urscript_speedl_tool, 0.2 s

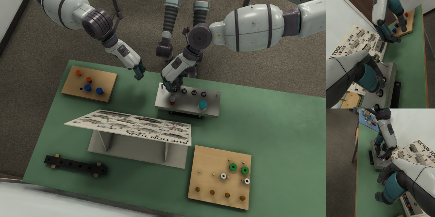R -157 872 516, 0 100 0, 73 0 -68, 32, tips 21 32 153, 34 84 155, 9 85 154. L 22 878 432, 9 97 -23, 86 4 52, 0, tips 22 -43 153, 24 -73 155, 9 -54 85. Base. Camera 1772, -3 93 36, 100 3 0

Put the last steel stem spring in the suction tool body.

speedl(in_tool([0.000, 0.000, 0.000, 0.00, 0.00, 0.00]), a=5) # right
rq_move(186) # right
set_thumb([0.000, 0.000, 0.000]) # right
set_index([0.000, 0.000, 0.000]) # right
set_middle([0.000, 0.000, 0.000]) # right
speedl(in_tool([0.001, 0.000, -0.006, 0.00, 0.00, 0.00]), a=5) # left
rq_move(255) # left
set_thumb([0.002, -0.005, 0.000]) # left
set_index([0.000, 0.000, 0.000]) # left
set_middle([0.000, 0.000, 0.000]) # left
set_base([0.000, 0.000, 0.00])
